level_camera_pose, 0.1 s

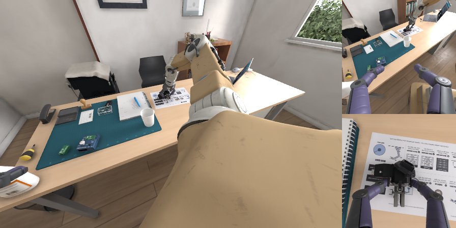R -31 482 748, -17 91 39, 91 0 41, 45, tips 0 -30 146, 0 32 146. L -303 201 83, 16 58 80, 98 2 -20, 67, tips 0 42 145, 0 -42 146. Camera 529, 0 67 74, 100 0 0
R492621437483591539591500541045t500500500i500500500 L424550271516558580598502480067t500500500i500500500

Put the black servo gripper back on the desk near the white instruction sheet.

R490623438482590539591500541030t500533485i500452476 L424550271516558580598502480068
